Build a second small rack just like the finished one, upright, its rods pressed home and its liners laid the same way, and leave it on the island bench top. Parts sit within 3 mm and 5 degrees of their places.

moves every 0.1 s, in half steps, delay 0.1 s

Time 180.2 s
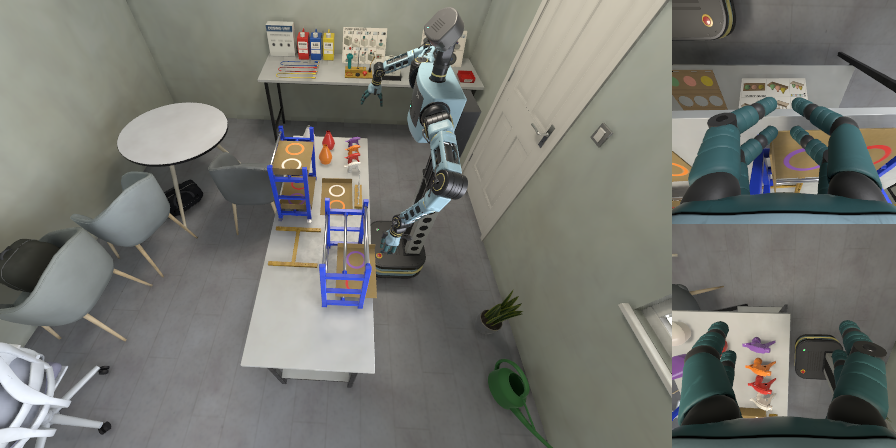C552 R565749697492599514600508497112t519434631i519566631m481566631r481434631e638664676 L568799442483598496497496400014t518515631i519485631m481485631r481515631e603674429

Le534514503
L500500500e542518507
Le552524510
Le565530516
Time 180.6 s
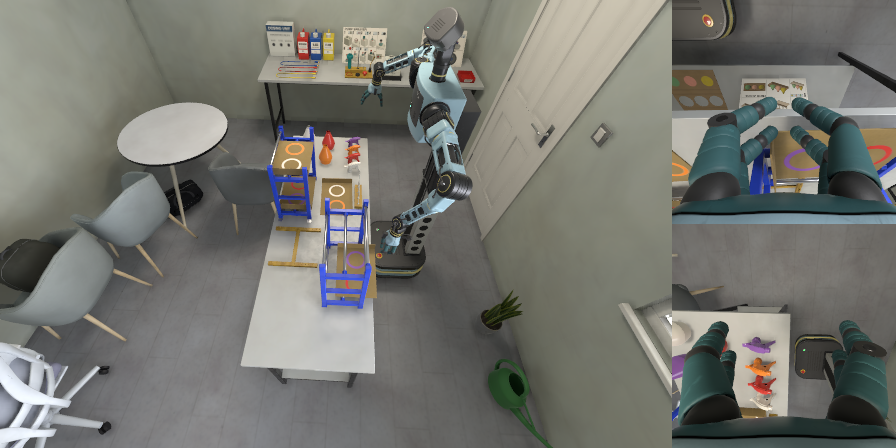C552 R565749697492599514600508497112t519434631i519566631m481566631r481434631e638664676 L568799442483598496497496400014t518515631i519485631m481485631r481515631e609676429

Le575538521
L503506474502500500500t500512500i500487500m500487500r500512500e553528516
L506516432504500502500t500524500i500475500m500475500r500524500e504506502
L506524398506500502500t500530500i500469500m500469500r500531500e458490489
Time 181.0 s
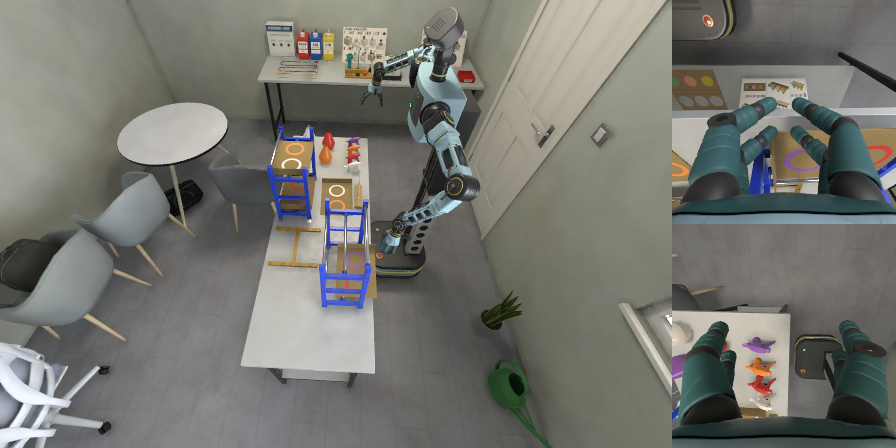C552 R565749697492599514600508497112t519434631i519566631m481566631r481434631e638663676 L568799441483598497497496400018t518518631i519483631m481483631r481517631e618681432

L504524378506500504500t500522500e442488488
L498520372m500486500e466510497
L490516386500500504500e498534510
L487518412502500504500e515554520
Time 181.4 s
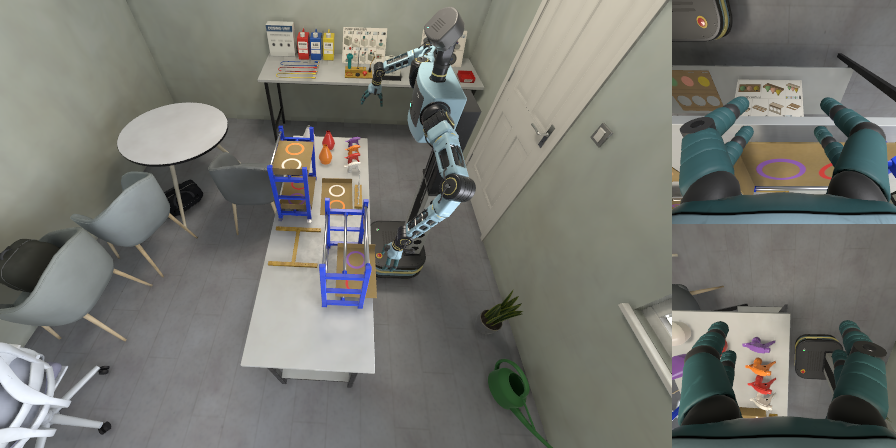C552 R565749697492599514600508497112t519434631i519566631m481566631r481434631e638663676 L569803425482598501496500400076t518547631i519454631m481454631r481546631e612681430

L480516449e509552520
L471512477e497540516
L468506493
L464502501
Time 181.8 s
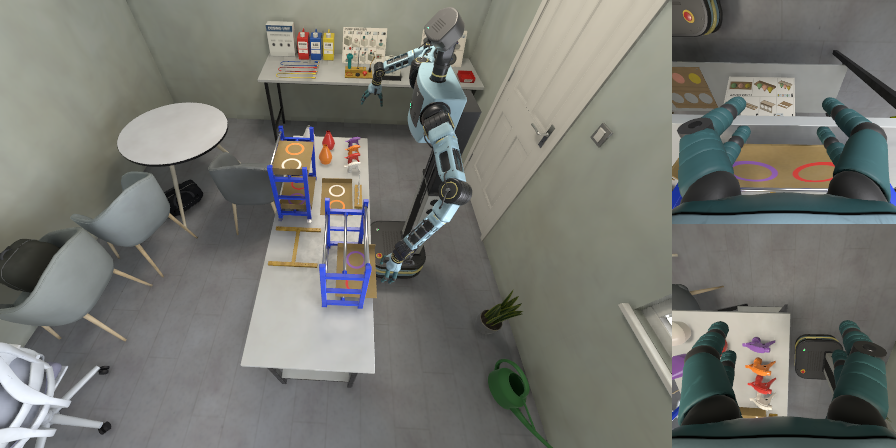C552 R565749697492599514600508497112t519434631i519566631m481566631r481434631e638663676 L565806413481598502496501400079t518548631i519453631m481452631r481548631e613690434

L464500501
L464500503
L464500501
L466500501
